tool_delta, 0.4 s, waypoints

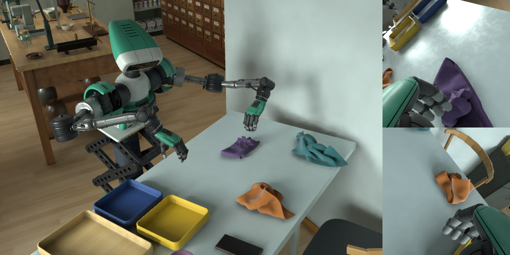R -123 900 1441, 0 100 0, 98 0 -20, 60, tips 15 9 124, 21 84 126, 4 84 125, -13 85 122, -27 87 109. L 245 983 1820, 0 100 0, 69 0 72, 43, tips 15 -18 125, 21 -76 125, 4 -76 125, -13 -77 122, -28 -78 110. Base. Camera 1075, -3 47 88, 100 6 0

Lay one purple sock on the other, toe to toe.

R500500500500500500499t500501500i500500500m500500500r500500500l500500500 L499503521504500500493t500496500i500502500m500502500r500501500l500501500 B500500500
